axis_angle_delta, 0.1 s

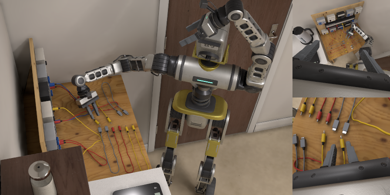R 188 -535 50, 31 49 -82, 85 -53 0, 26. L 273 -103 735, 4 -75 -67, -99 6 -12, 110. Base. Camera 1516 1 1646, -69 -14 -71, -24 97 5

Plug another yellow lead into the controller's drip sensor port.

right position: 0.1 0.2 -0.2; rotation: -0.31 0.51 -0.80 0.5
left position: 0.0 0.0 0.0
base: 0.0 0.0 0.0
